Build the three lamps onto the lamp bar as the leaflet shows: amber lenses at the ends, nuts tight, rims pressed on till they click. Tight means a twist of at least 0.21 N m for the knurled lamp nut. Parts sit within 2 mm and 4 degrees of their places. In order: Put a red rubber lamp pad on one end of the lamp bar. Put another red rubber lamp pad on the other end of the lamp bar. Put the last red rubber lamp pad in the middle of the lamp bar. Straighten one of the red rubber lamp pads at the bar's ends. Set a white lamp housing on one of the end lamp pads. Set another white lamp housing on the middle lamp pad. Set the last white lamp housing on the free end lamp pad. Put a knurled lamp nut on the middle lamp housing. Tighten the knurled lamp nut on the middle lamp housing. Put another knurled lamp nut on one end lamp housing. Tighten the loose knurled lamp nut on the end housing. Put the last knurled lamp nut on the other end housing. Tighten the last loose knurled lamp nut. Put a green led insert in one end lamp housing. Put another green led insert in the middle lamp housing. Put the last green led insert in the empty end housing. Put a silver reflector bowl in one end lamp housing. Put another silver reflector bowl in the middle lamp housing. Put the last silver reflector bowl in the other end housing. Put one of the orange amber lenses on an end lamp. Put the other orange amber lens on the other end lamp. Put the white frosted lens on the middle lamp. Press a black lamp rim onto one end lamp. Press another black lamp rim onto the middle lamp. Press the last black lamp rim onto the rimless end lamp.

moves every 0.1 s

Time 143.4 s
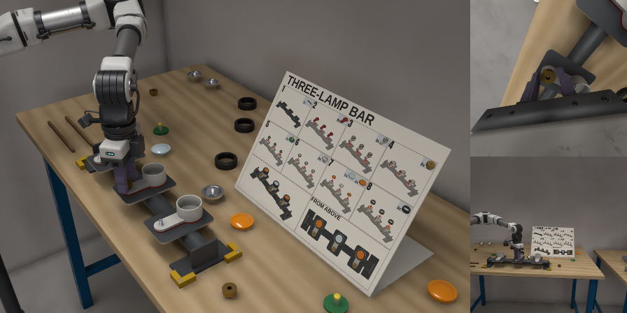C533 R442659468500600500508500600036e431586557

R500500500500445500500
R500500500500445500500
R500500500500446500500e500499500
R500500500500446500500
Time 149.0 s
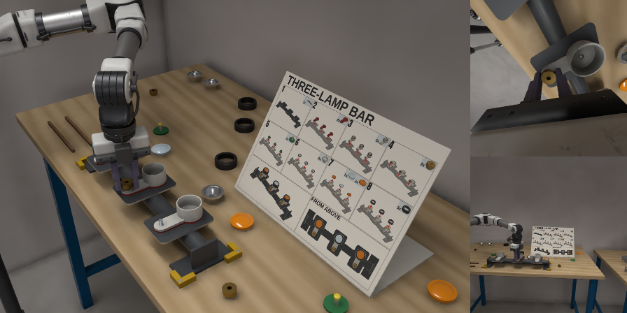C533 R442659468500600500596500528027e432590558

hold
hold
R500500500500499500515
R500500500500499500509
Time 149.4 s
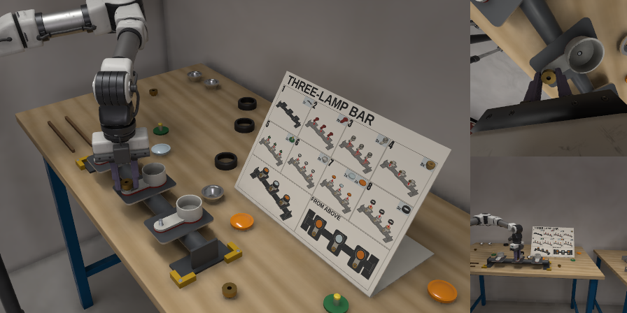C533 R442659468500600500597500523027e432590558

hold
hold
hold
hold
R500500500500496500500
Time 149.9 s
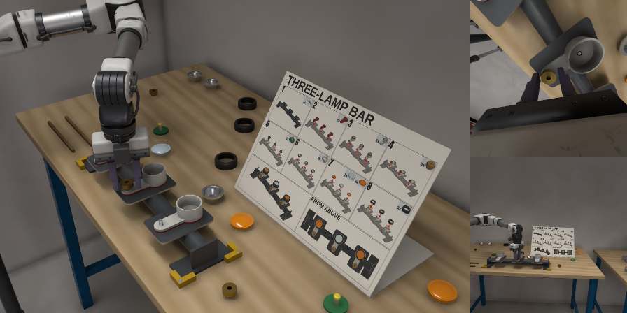C533 R442659468500600500597500523036e432590558

R500500500500477500500
R500500500500457500500
R500500500500448500500
R500500500500446500500
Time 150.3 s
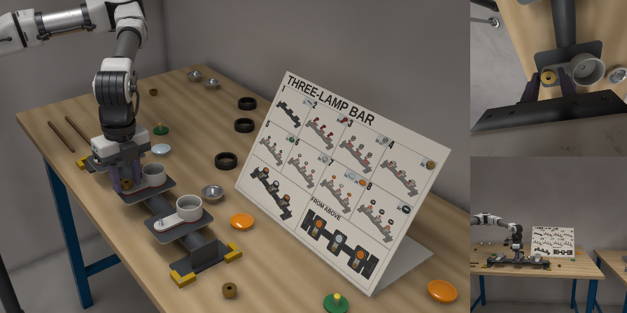C533 R442659468500600500572500570036e432588558

R500500500501445501500
R500500500501445501500
R500500500500445500500
R500500500500446500500
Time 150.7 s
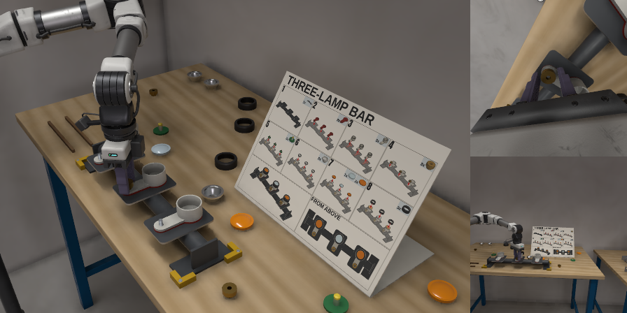C533 R442659468500600500497500600036e431586557

R500500500500446500500e500500499
R500500500500445500500
R500500500500445500500
R500499500500446500500
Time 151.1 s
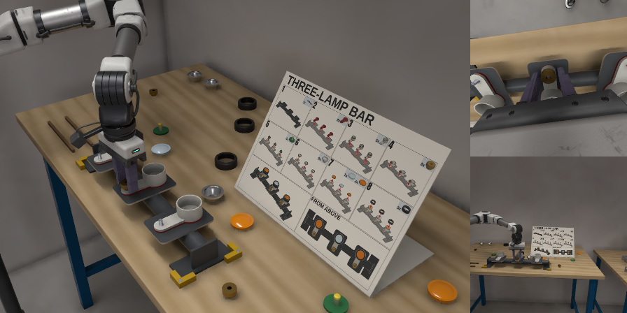C533 R442659468500600500425500566036e431585557

R500500500500446501500
R500500500501445501500
R500500500501445500500
R500500500500445500500
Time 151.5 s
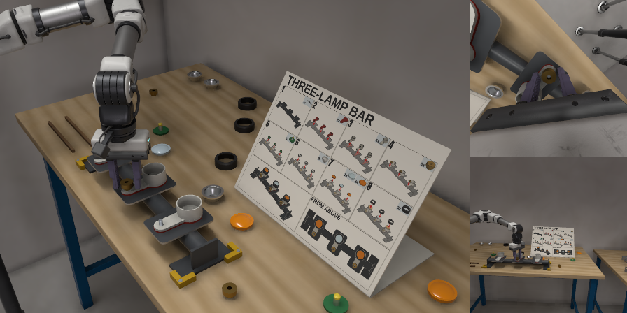C533 R442659468500600500400500490036e431582556

R500500500500445500500
R500500500501446500500
R500500500501446500500
R500500500500445500500
